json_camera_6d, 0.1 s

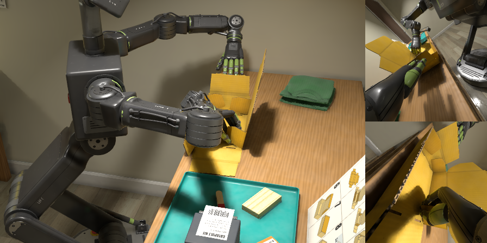R 165 60 1614, 50 84 23, 44 -47 77, 0, tips 19 40 124, 26 53 125, 4 50 124, -12 48 120, -27 49 109. L 188 -186 1910, -1 94 35, 14 -34 93, 29, tips 55 -104 75, 26 -144 97, 5 -152 104, -17 -144 97, -39 -120 88. Base. Camera 1732, -2 -86 -50
{"right": {"position": [0.165, 0.060, 1.614], "rotation": [-0.750, 0.279, 0.600, 0.437, -0.471, 0.766], "gripper": 0.000, "thumb": [0.019, 0.040, 0.124], "index": [0.026, 0.053, 0.125], "middle": [0.004, 0.050, 0.124], "ring": [-0.012, 0.048, 0.120], "little": [-0.027, 0.049, 0.109]}, "left": {"position": [0.188, -0.186, 1.910], "rotation": [-0.990, -0.055, 0.127, 0.138, -0.345, 0.928], "gripper": 0.029, "thumb": [0.055, -0.104, 0.075], "index": [0.026, -0.144, 0.097], "middle": [0.005, -0.152, 0.104], "ring": [-0.017, -0.144, 0.097], "little": [-0.039, -0.120, 0.088]}, "base": [0.000, 0.000, 0.000]}

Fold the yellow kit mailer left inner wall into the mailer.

{"right": {"position": [0.161, 0.071, 1.619], "rotation": [-0.767, 0.273, 0.581, 0.430, -0.454, 0.780], "gripper": 0.000, "thumb": [0.019, 0.069, 0.109], "index": [0.019, 0.036, 0.117], "middle": [0.004, 0.045, 0.121], "ring": [-0.012, 0.047, 0.120], "little": [-0.027, 0.049, 0.108]}, "left": {"position": [0.191, -0.185, 1.901], "rotation": [-0.986, -0.070, 0.152, 0.167, -0.342, 0.925], "gripper": 0.030, "thumb": [0.055, -0.104, 0.075], "index": [0.027, -0.143, 0.097], "middle": [0.004, -0.154, 0.101], "ring": [-0.018, -0.145, 0.097], "little": [-0.040, -0.123, 0.085]}, "base": [0.000, 0.000, 0.000]}
